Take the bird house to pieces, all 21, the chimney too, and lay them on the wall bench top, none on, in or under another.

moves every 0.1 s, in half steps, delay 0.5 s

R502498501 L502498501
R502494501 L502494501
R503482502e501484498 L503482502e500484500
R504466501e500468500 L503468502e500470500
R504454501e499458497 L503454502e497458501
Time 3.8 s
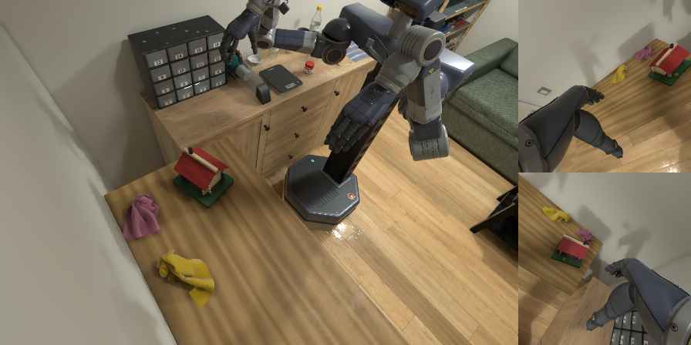C555 R493631464500600500421500438096t515488623i521606624m504606625r487607622l472604602e515642526 L561620367500600500579500562096t515512623i521394624m504394625r487393622l472396602e627631373

R503450502e501454496 L503448502e496452502
R502452501e499454497 L502452501e497454501
R502454501e499454497 L502454501e499456502
R502458501e501460498 L503458499e500460500
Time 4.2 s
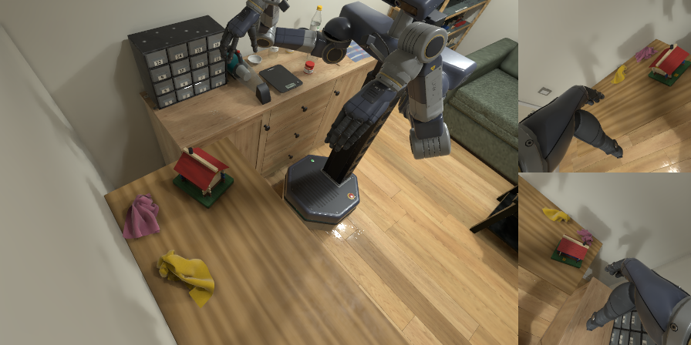C555 R492629464500600500421500438096t515488623i521606624m504606625r487607622l472604602e515641526 L561617367500600500579500562096t515512623i521394624m504394625r487393622l472396602e627629373

R502458501e499462497 L503460499e497462501
R502460501e499462497 L503460502e498462499
R504464501e499464502 L503464502e499464497
R503474502e498474503 L503474502e501474496
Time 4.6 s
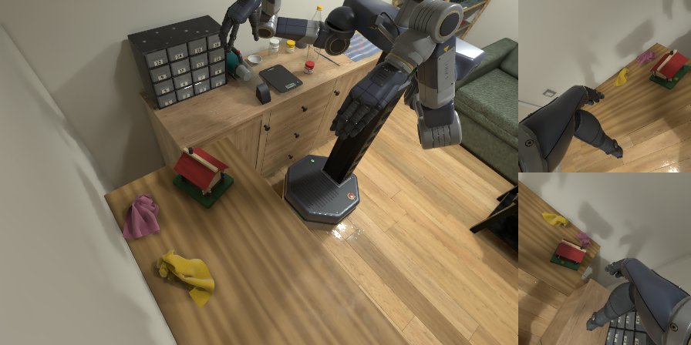C555 R493618464500600500421500438096t515488623i521606624m504606625r487607622l472604602e515630525 L561607368500600500579500562096t515512623i521394624m504394625r487393622l472396602e627619373

hold
R502498501
hold
hold
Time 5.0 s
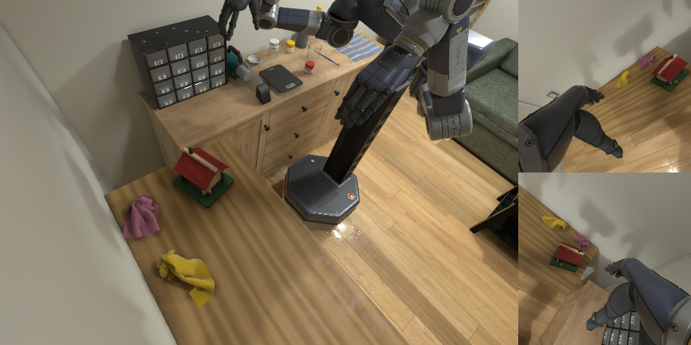C555 R492609464500600500421500438096t515488623i521606624m504606625r487607622l472604602e515621525 L561598368500600500579500562096t515512623i521394624m504394625r487393622l472396602e626610374

hold
B501500500
B505500499
B514500497
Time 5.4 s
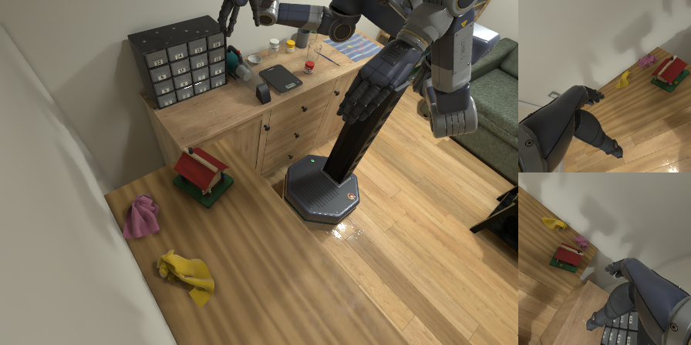C555 R493607464500600500421500438096t515488623i521606624m504606625r487607622l472604602e515618526 L561596367500600500578500562096t515512623i521394624m504394625r487393622l472396602e627607373

B524500495
B532499493
L493504493 B538499492
B544499491
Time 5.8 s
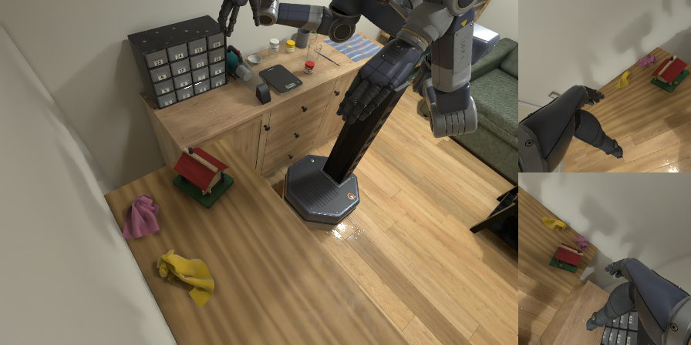C555 R493607464500600500421500438096t515488623i521606624m504606625r487607622l472604602e515618526 L561595368500600500579500562096t515512623i521394624m504394625r487393622l472396602e627606373

B548499490
B550499489
B550499490
B548499490
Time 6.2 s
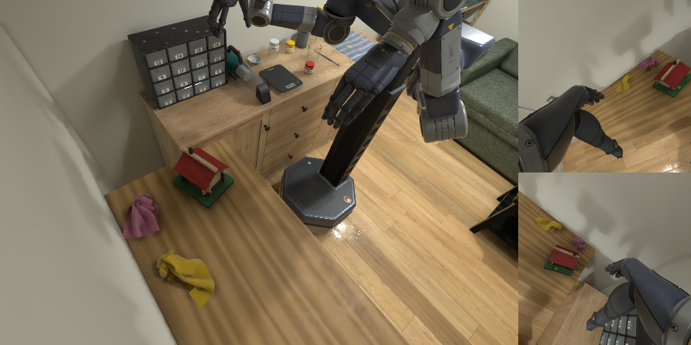C555 R483607459500600500420500440096t515488623i521606624m504606625r487607622l472604602e508618521 L550596362500600500580500560096t515512623i521394624m504394625r487393622l472396602e617606367

B545499491
B540500492
B533500493
B525500494
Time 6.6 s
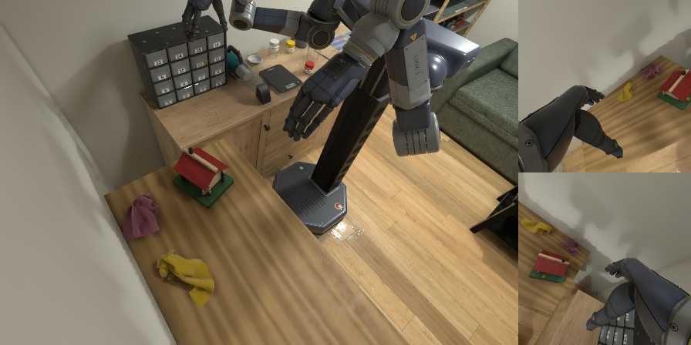C555 R464607451500600500418500442096t515488623i521606624m504606625r487607622l472604602e492618513 L528596352500600500581500558096t515512623i521394624m504394625r487393622l472396602e597606356

B517499496
B508500498
hold
hold
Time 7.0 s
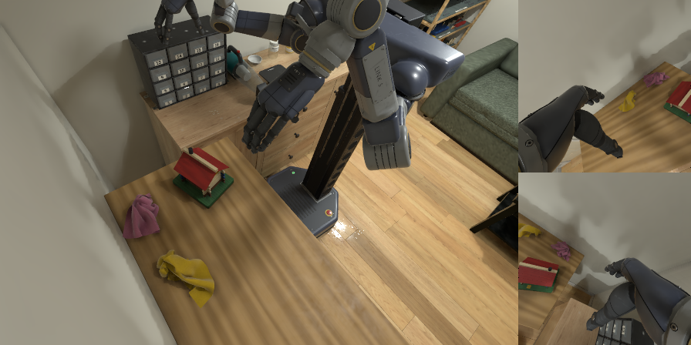C555 R448607444500600500417500444096t515488623i521606624m504606625r487607622l472604602e476618505 L509596343500600500583500556096t515512623i521394624m504394625r487393622l472396602e577606345

hold
hold
hold
hold
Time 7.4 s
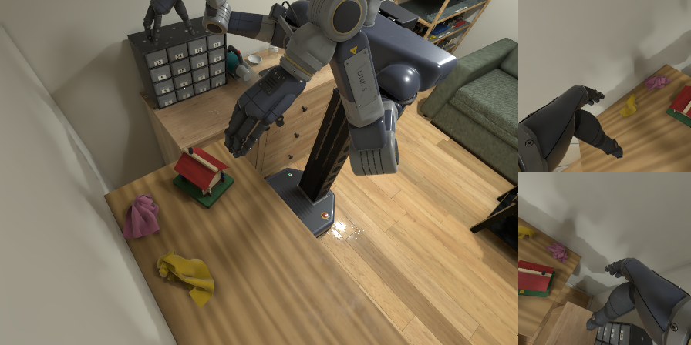C555 R442607443500600500416500445096t515488623i521606624m504606625r487607622l472604602e470618503 L503596341500600500584500555096t515512623i521394624m504394625r487393622l472396602e569606341

hold
hold
hold
hold
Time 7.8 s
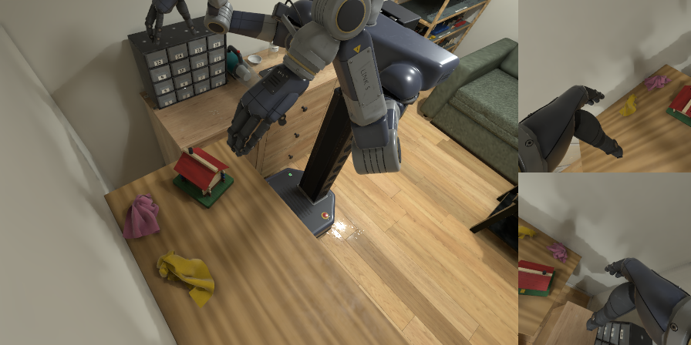C555 R443607443500600500416500445096t515488623i521606624m504606625r487607622l472604602e470618502 L503595341500600500584500555096t515512623i521394624m504394625r487393622l472396602e569606341

E499513
E498536
L502500501 E498557
E498560
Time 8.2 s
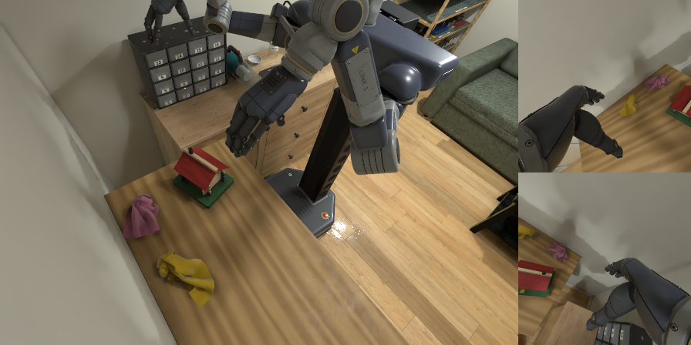C555 R443607443500600500416500445096t515488623i521606624m504606625r487607622l472604602e470618502 L503596341500600500584500555096t515512623i521394624m504394625r487393622l472396602e569606341

E498543
hold
hold
hold
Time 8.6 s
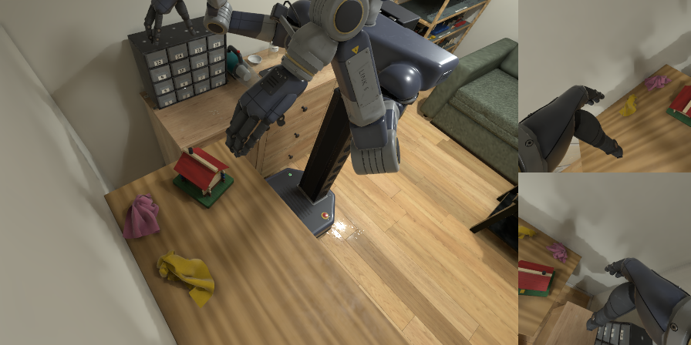C555 R443607443500600500416500445096t515488623i521606624m504606625r487607622l472604602e470618502 L503596341500600500584500555096t515512623i521394624m504394625r487393622l472396602e569606341

hold
hold
hold
hold
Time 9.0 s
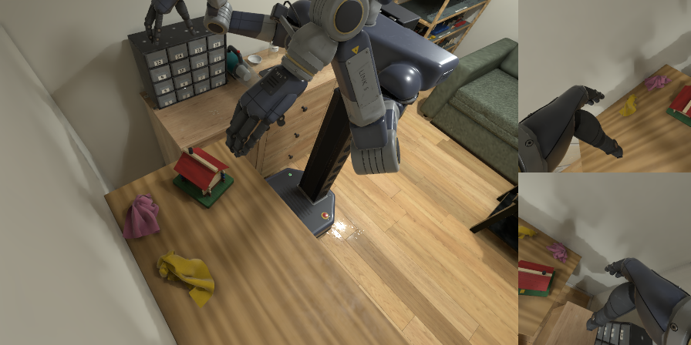C555 R443607443500600500416500445096t515488623i521606624m504606625r487607622l472604602e470618502 L503596341500600500584500555096t515512623i521394624m504394625r487393622l472396602e569606341

Li499500500m500507500r500502500
Li497500500m500533494r500520501l501508504
Li495500500m501556473r501552487l503537506
Li495500500m502552456r502563458l507561486
Lm502530460r502544447l507556457
Lm501509477r502516459l505528452
Lm501503491r501502485l501504470
Lm500500494r500500498l500499493
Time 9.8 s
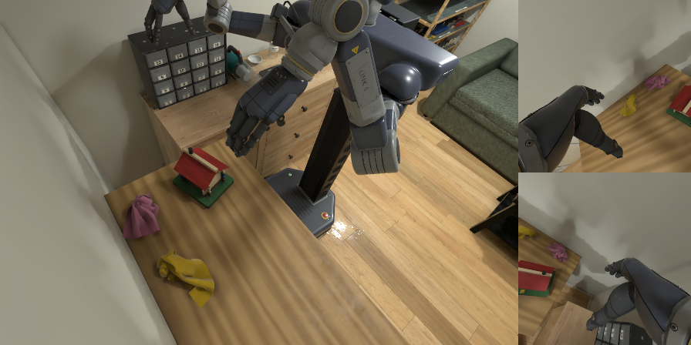C555 R443607443500600500416500445096t515488623i521606624m504606625r487607622l472604602e470618502 L503596341500600500584500555096t515512623i520394624m504404625r487398622l472397603e569606341

Lr500500498l500500498
Rm500498500 Lr500500498
Ri498500500m500481499r500489501l500498501 Lr500500498
Ri496500500m500456485r500458494l502476507 Lr500500498
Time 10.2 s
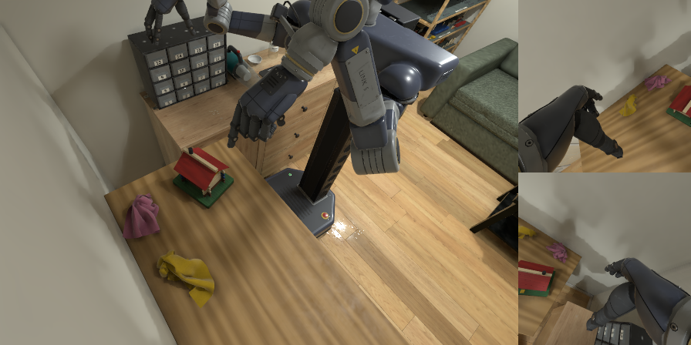C555 R443607443500600500416500445096t515488623i521606624m504606625r487607622l472604602e470618502 L503596341500600500584500555072t515512623i515395624m506456580r490460572l480463570e569606341

Ri495500500m502444462r502436467l506446496
Rm502457456r503447447l507438468
Ri498500500m502481467r502475452l504461454
Rl501487464
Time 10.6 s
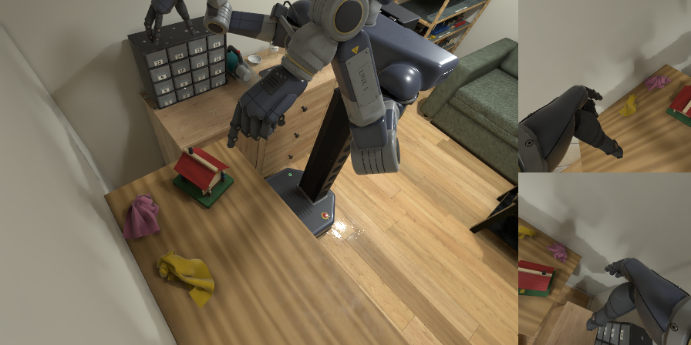C555 R443607443500600500416500445096t515488623i521606624m504606625r487607622l472604602e470618502 L503596341500600500584500555072t515512623i515395624m506456574r490460568l479461561e569606341

Rm500499493l501500483
Rm500500496r500500498l501500495
Rl501500496
Rl500500498
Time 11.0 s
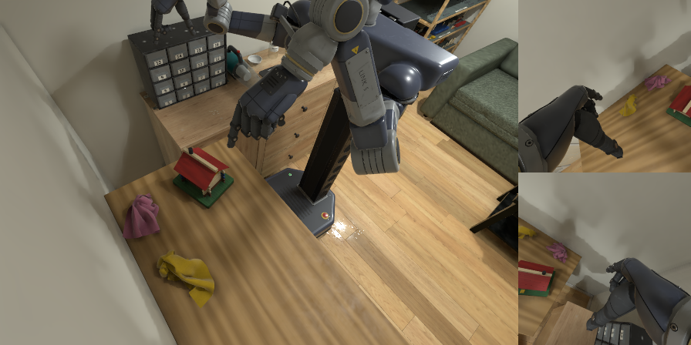C555 R443607443500600500416500445073t515488623i516605624m505548592r489543593l477552599e470618502 L503596341500600500584500555072t515512623i515395624m506456574r490460566l479461560e569606341

hold
hold
hold
hold
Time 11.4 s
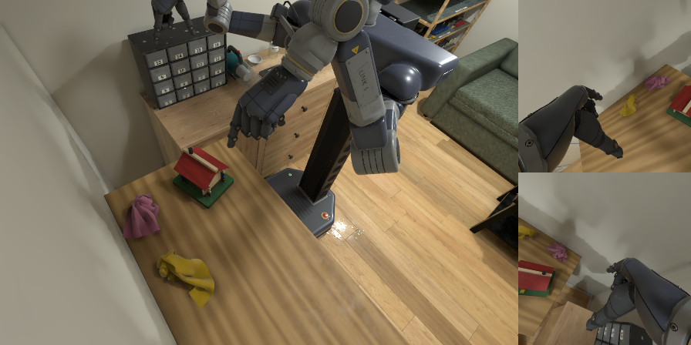C555 R443607443500600500416500445072t515488623i516605624m506544576r490540567l479539562e470618502 L503596341500600500584500555072t515512623i515395624m506456574r490460566l479461560e569606341

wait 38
R505498487497484501500t500505501i499496501e502496513 L494498511500496500500t500495502i500510502
R509500469495468502500t500512501i499489501e503494515 L484498526500492500500t500488502i500517502
R512512455492464503500i500489501e502498513 L471504543500490500500t500489501i500516501e475488518
R514524439492464503500t500513500i500487500e499506506 L459514557500488500500t500488500i500511500e471490521
R514540435493462501500t500513500i500487500e496526491 L450530566500488500500t500491500i500511500e471492521
R514552439491462500500t500514500i500487500e494548481 L447548567500490500500t500489500i500512500e467504521
R513560444490464502500t500514500i500487500 L453564564500490500500t500488500i500511500e472516515
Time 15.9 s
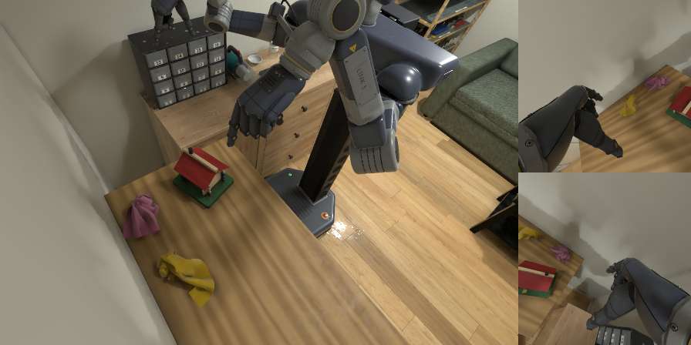C555 R443607440500600499421499438068t515490624i515603625m506544575r490540566l478539560e471617503 L502596342500600500582500557067t515510624i515400625m506456574r490460566l479461560e568606341

R513564448492464503500t500512500i500488500 L459572557499490502500t500490500i500505500e477520510
R514566451492462503500t500502500i500497500 L461576554499490502500t500490500i500505500e476522512
R513566453492462503500t500512498i501488498m500500497r500501498l501501498 L462578552502490501500t500502500i500502500e477518513
R511566454492464503500t500502500i500498500m500499500r500501500l501500500 L463578553502490501500t500494499i501511498m500500499r500499499l500499499e473520517
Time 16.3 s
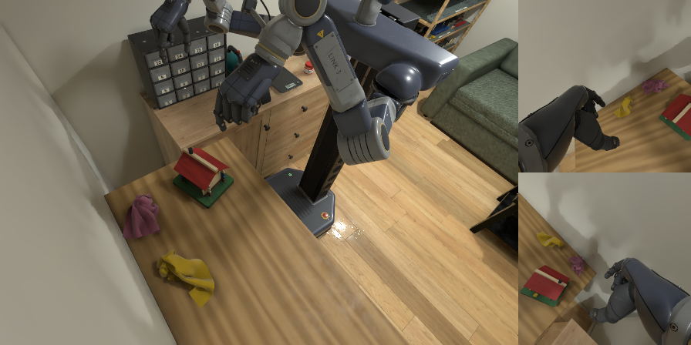C555 R446614427500600494442495419043t515507624i515586625m506544575r490540566l478539560e471619504 L492601355501600500577500564044t515495625i515417626m506456574r490460566l479461560e562604345

R510566455493464501500t500503500e509560466 L463580553500490500500t500498500i500502500m500500501r500499500e463532524
R511570461493464501500t500506499i500493499m501500500r500500499l501500500 L462580550500490500500t500495500e460536529
R510574464492464503500t500499500i500501500m500501500r500499500l500500501 L464582547500490500500t500495500i500502500m500500501l501500500e461536532
R508576472492464503500r500499500 L469586542499490502500t500498500i500498500e467540528
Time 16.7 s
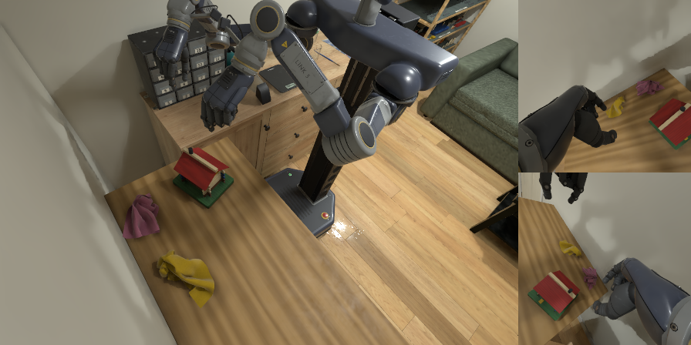C555 R448628415501599488467489406026t515518624i515575625m506544575r490540566l478539560e470632500 L482617367500600499572500569027t515483625i515426626m506456574r490460566l479461560e556607348

R508576477492464503500t500496501r500500501 L474590536501490503500
R506578480494464503500 L481594528502490501500i499497500
R504580484494462503500 L486598522500490500500
R504576488493462501500l500500499 L492596516500490500500e491548513
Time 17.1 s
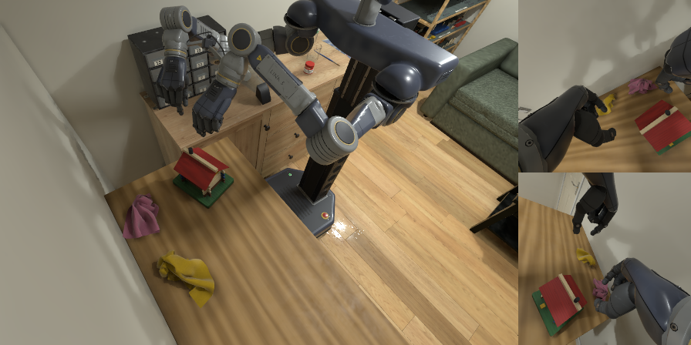C555 R450644406504598483495483402016t515525623i515568625m506543574r490540566l479539559e472645494 L473635379501600500566500575023t515480625i516429625m506456575r490459566l478460559e549613354

R504566493493466501500 L494592511500490500500e494544512
R505548496495474502500 L496578507499490502500e493538514
R505530496496484503500 L498562508499490502500e495534513
R503514499499492502500 L500542504e498524508
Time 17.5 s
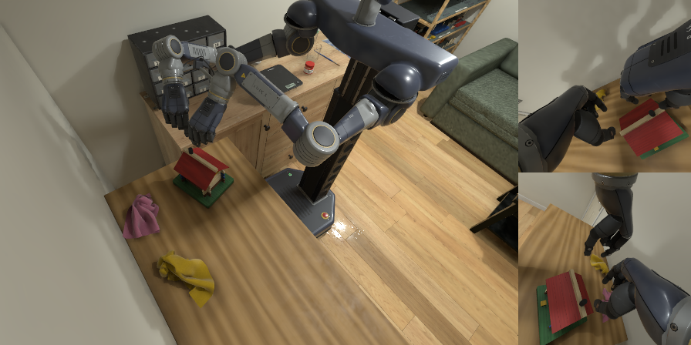C555 R451661400508598480523478405021t515522624i516572625m506544574r490540566l479539560e475655490 L467656386500600500560500580021t515479625i515428625m506456575r490459566l479460559e543623359

L503528504500496500500e500514504
L502512501
hold
hold
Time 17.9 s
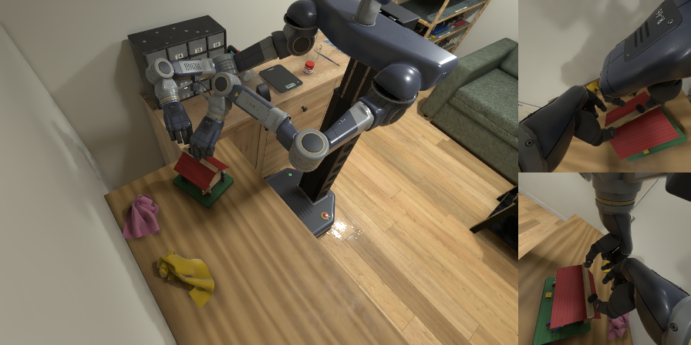C555 R451675399512597477544474414021t515522624i516572625m506544574r490540566l478539559e477659486 L465675389500600500554500584021t515479625i515428625m506456575r490459566l479460559e541633362

hold
hold
R504498500
R504496500 L504498500
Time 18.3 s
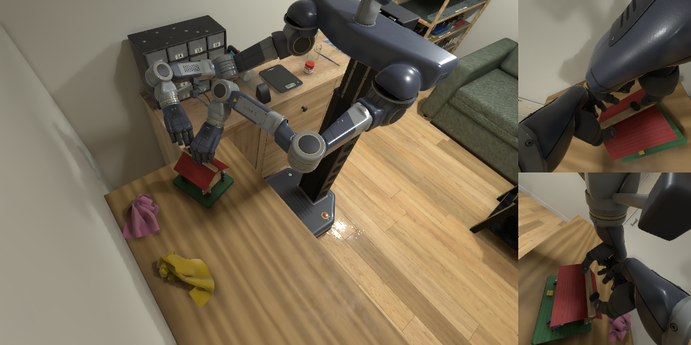C555 R451676399513597477546474415021t515522624i516572625m506544574r490540566l478539559e477659485 L464681389500600500551500586021t515479625i515428625m506456575r490459566l479460559e540636364

R504498500
R504498500 L504498500
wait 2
R503510499t500504500i499498500 L503508499t500495500i500503500
R503520499t500505500i499497500 L504518497t500494500i500504500
R503526499 L504522497i500504500
R504524500t500504500i500496500 L503520499t500495500i500504500
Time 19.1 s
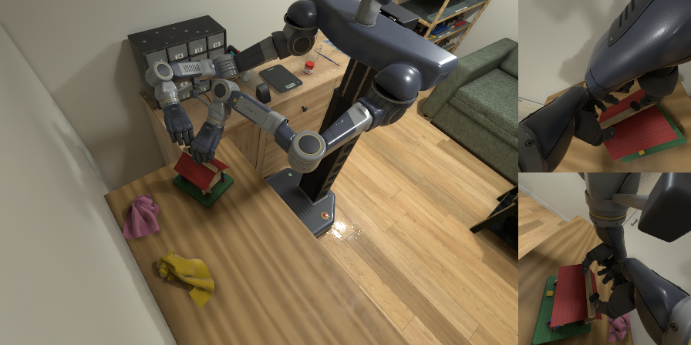C555 R452676399512597477546474415021t515522624i516572625m506544574r490540566l478539559e477659485 L465681389500600500552500586021t515479625i515428625m506456575r490459566l479460559e540636364

R504518500t500504500i500496500 L502516501t500495500i500504500
R502512501t500504500i500496500 L502510501i500504500
Rt500504500i500496500 Lt500496500i500504500
Rt500503500i500496500 L503500499t499496500i500504500
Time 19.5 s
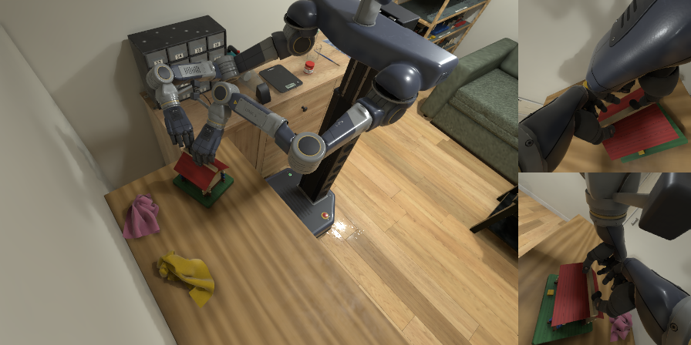C555 R451679399512597477546474415017t515525624i515571625m506544574r490540566l478539559e478660485 L465683389500600500551500586016t515474625i515431625m506456575r490459566l479460559e540638364

Rt499503500i500496500 Lt499495500i500504500
R504502497t499503500i500496500 Lt499495500i500505500
Rt500498500i501496500 Lt500495500i500505500
Ri501496500 Li500505500
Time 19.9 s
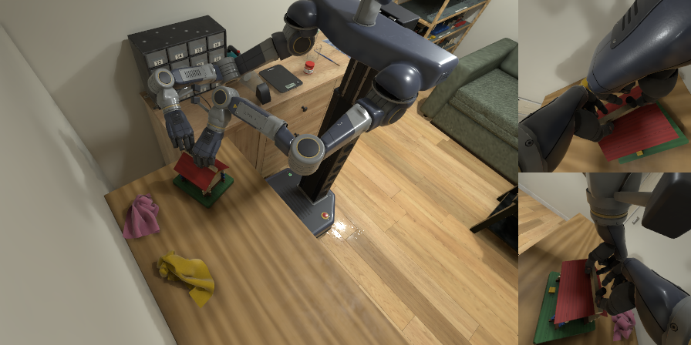C555 R451682399512597477546474415010t515530624i515567625m506544574r490540566l478539559e479662485 L465687389500600500551500586008t516469625i515435625m506456575r490459566l479460559e541640364

Rt500499500i500499500 Lt501495498i501504498m500500499
Rt500507498i500495498m500500499r500500499 Lt502490496i502509496m500500497r500500497l500500498
Rt501513496i501490496m500500497r500500497l501500497 L503502499t502484494i503514494
R504498500t501517495i502486495 Li502515495m500500497r500500497l500500497
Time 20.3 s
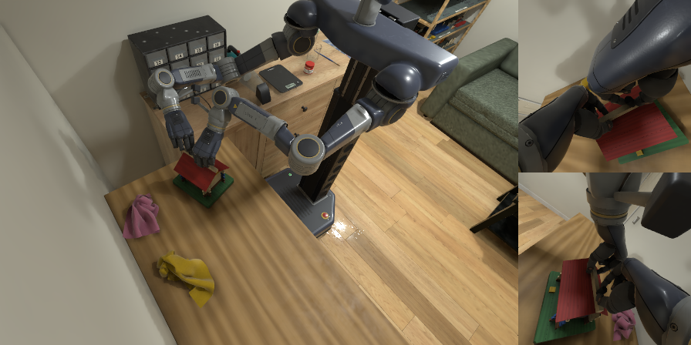C555 R451682399512597477546474415005t515533624i515562625m506544574r490540566l478539559e479662485 L465687389500600500552500586002t514465625i515439626m506456575r490459566l479460559e541640364

R504496500t501515496m500500497r500500497 L502502501i502514495m500500497r500500497
R503494499t502514496m500500497r500500497l501501497 Lm500500497r500500497l501500498
R503490499m500500497 Lm500500497r500500497l501499498
R504484500m500500497r500500497 Lm500500497r500500497l501499498
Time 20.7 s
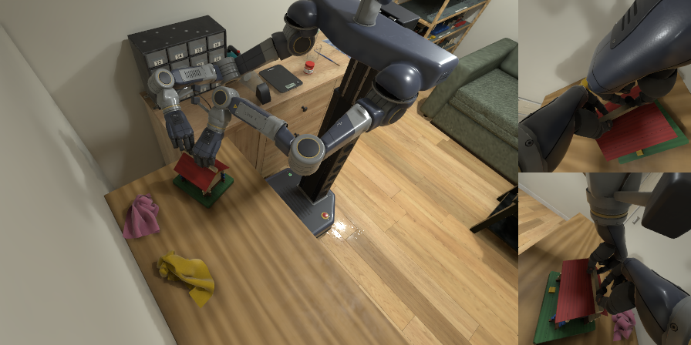C555 R451682398512597478546474415004t515533624i516560625m506544573r490540566l478539559e479662485 L465687389500600500552500586000t515463624i516441625m506456573r490459565l479460558e541640364

R504478500m500500497r500500497l500500498 L504500500
R502474501 L504500500m500500497r500499497l500500498
R500470500m500500497r500501497l500500498 L503498499
R502466501e490480497 L502492501t502484494m500500497l500500498
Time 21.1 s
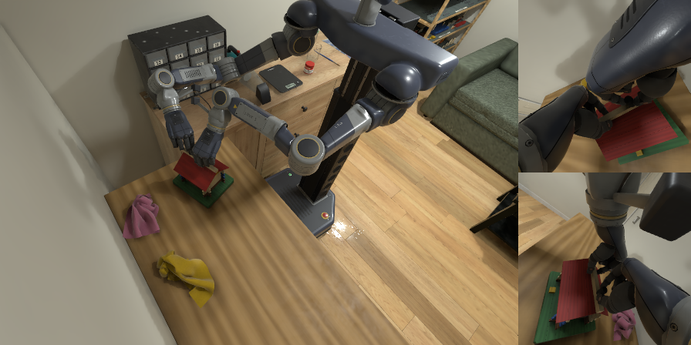C555 R451682398512597478546475415002t515534624i516559625m506544570r490540562l479540555e479662485 L464687389500600500551500586000t515463624i516441625m506456569r490459561l479460556e541640364

R504462500e489478499 L502480501
R504456502m500501497r500501499l500501499e490476497 L504472500m500499498r499499498l500499499
R504452502 L504460500
R504452500 L503452499
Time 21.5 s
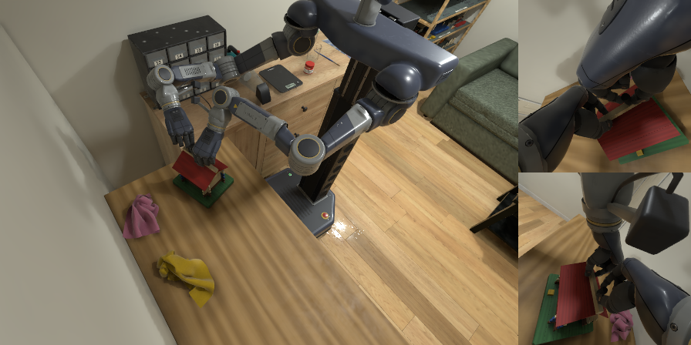C555 R452678398512597477546474415002t515535624i516559625m506544567r490540559l479540553e478661484 L465687389500600500551500586000t515463624i516442625m506456566r490459558l479459553e541640364

R504458497r499501499l500501499 L502454501e495474502
R503466499 L503464499e498478499
R504480502 L503478499e501488498
hold
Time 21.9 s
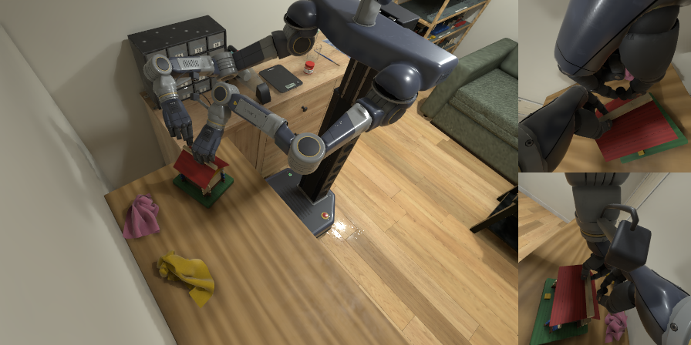C555 R451669399512597477546474415002t515535624i516559625m506545563r490541557l479540552e476656485 L465682389500600500552500586000t515463624i516441625m506455564r490458557l479459552e541638364

hold
R503500499
hold
hold
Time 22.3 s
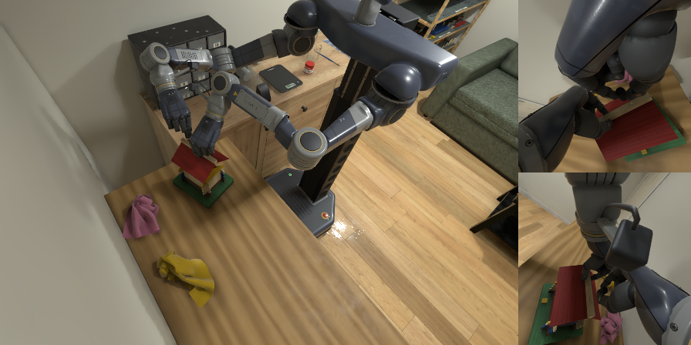C555 R452661398512597478546474415002t515535624i516559625m506546562r490542556l478542551e475652483 L464673389500600500552500586000t515463624i516441625m506455563r490458556l478459551e540633364

hold
hold
hold
L511496488
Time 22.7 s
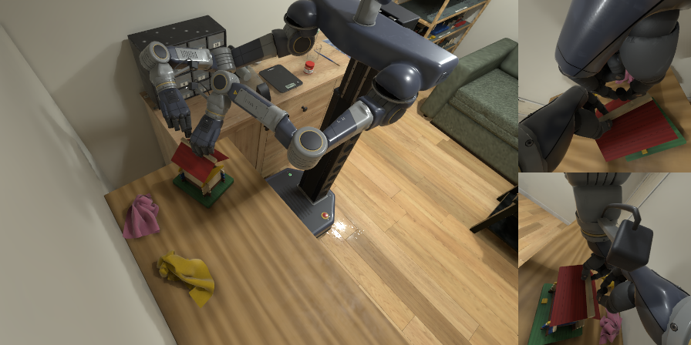C555 R452661398512597477546474415002t515535624i516559625m506545562r490542556l478542551e474651483 L464673389500600500552500586000t515463624i516441625m506455563r490458556l478459551e540633364

L521494473
R508498502 L533492450
R513498505502498501500 L545490431e544502446
R520500510503496504500 L552492417e561502435
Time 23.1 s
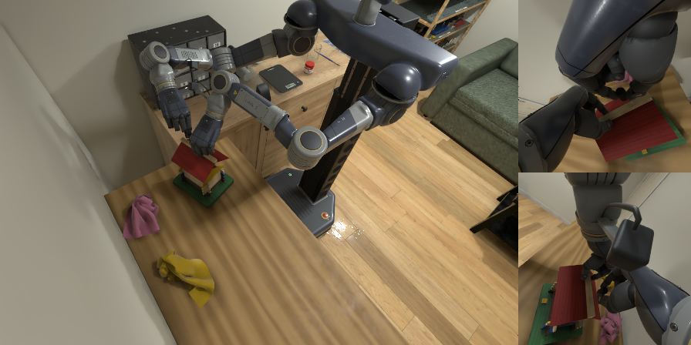C555 R452661398512597477546474415002t515535624i516559625m506545562r490542556l478542551e474651483 L464673389500600500552500586000t515463624i516441625m506455563r490458556l478459551e540633364

R526502516503496504500 L558494411e570506435
R530510520504498502500 L560498407500498500500e573510441
R534518522504498502500 L560502407t503485495m500500499r500499500e581510445
R536526526504496502500 L559506409e581508452
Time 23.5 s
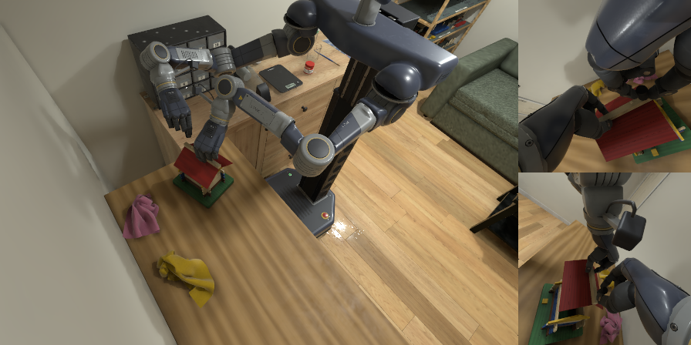C555 R452661399512597478546474415002t515535624i516559625m506545562r490542556l478542551e474652483 L469672381500600499551500586000t515463624i516441625m506455563r490458556l478459551e544633358

R536534526 L559508409e578512462
R534542525502496501500 L557508408e583512467
R533546524504496502500 L557508408500498500500e582510473
R532546521 L559508409e580514481
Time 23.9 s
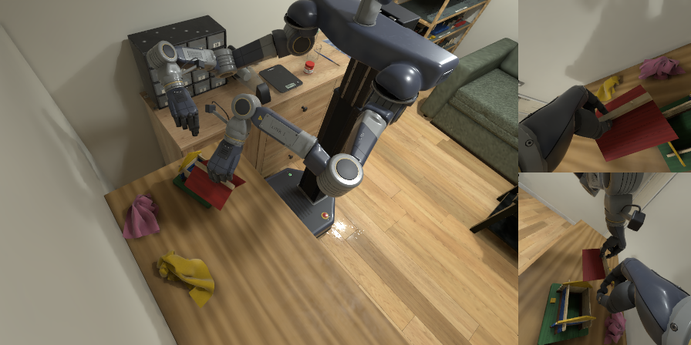C555 R457663402511597480548477415002t515535624i516559625m506545562r490542556l478542551e475654487 L482671361500600500551500586000t515463624i516441625m506455563r490458556l478459551e559634344

R530546520504498500500 L559508409e577512486
R527548521504496502500 L557508408e573506490
R527550521504496502500 L557508408e570512496
R526550520 L557508408e564510499
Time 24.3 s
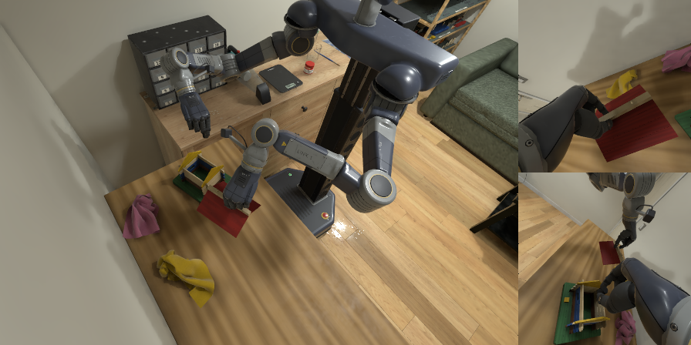C555 R465671408510598482551480416002t515535624i516559625m506545562r490542556l478542551e479663492 L494673340500600500551500586000t515463624i516441625m506455562r490457556l478459551e578637335

R524552519504496502500 L559508409500498500500e555506502
R521552516 L559508409e550506504
R519554515504496502500 L559508409e545506505
R518556514 L556508410e537506506
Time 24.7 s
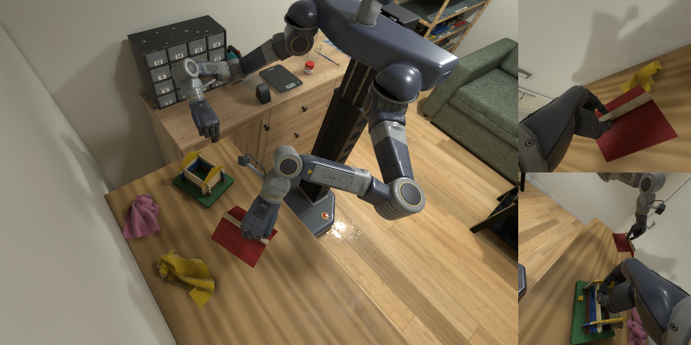C555 R471682412509598485553482417002t515535624i516559625m506545562r490542556l478542551e484670497 L507676319500600500550500587000t515463624i516441625m506455562r490457556l478459551e595639331

R516556513504498502500 L556506410e527504505
R512556511504496502500 L558506411e521502504
R510554507 L558508411e512500502
R508550506501498503500 L556512410499498502500e504500500
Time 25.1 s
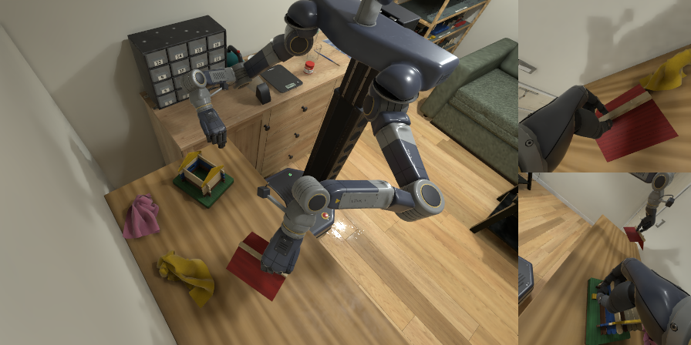C555 R476694416508599487555485418002t515535624i516559625m506545562r490542556l478542551e490677501 L519678298500600500550500587000t515463624i516441625m506455562r490457556l478459551e609641332

R506546505503496504500t503514496i502489496r500501500 L555518411
R504540505504496502500 L551536419
R503534504504498502500 L545558431
R503528504 L533576450498498499500
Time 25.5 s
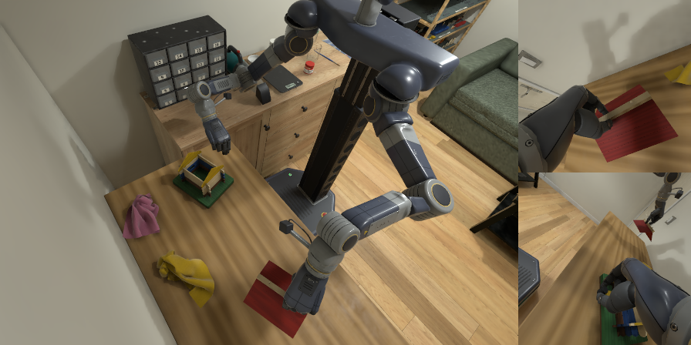C555 R479706418508599490557487419002t515535624i516559625m506545562r490542556l478542551e496683503 L532680278500600500550499587000t515463624i516441625m506455562r490457556l478459551e616641333

R503522504501498503500 L521586468
R502514505 L512580481e477528506
R503510504 L507566490e479520505
R501508503 L505546496
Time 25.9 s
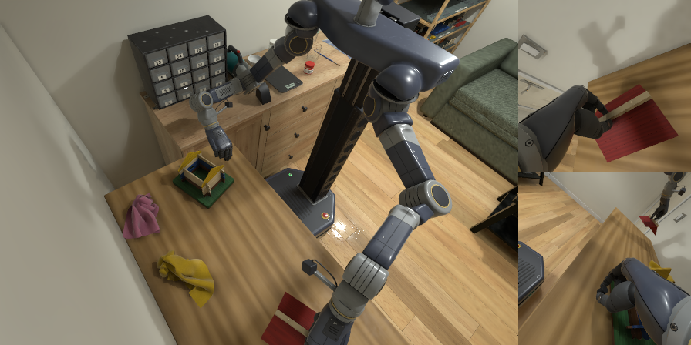C555 R480716419506599492559490420002t516536624i516559625m506545562r490543556l478542551e500686503 L544687258500600501549500587000t515463624i516441625m506455562r490457556l478459551e616643333

R501506503 L502530501
L501514503
L501506503
hold
